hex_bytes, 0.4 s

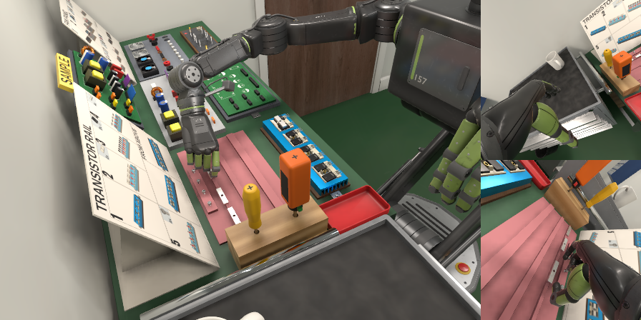R -142 598 630, -15 99 -7, 40 0 -92, 34, tips 15 13 110, 16 80 111, 7 44 74, -10 40 66, -21 39 60. L 244 307 294, 0 100 0, 87 0 49, 96, tips 15 12 123, 21 -106 124, 4 -106 125, -13 -107 122, -28 -104 102. Base. Camera 1431, -7 68 73, 100 10 0

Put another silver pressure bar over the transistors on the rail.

8347EB8898067DE7F6A49800800800800800800800800800800800800800800800800800800800800800000800800800800800800800800800800800800800800800800800800
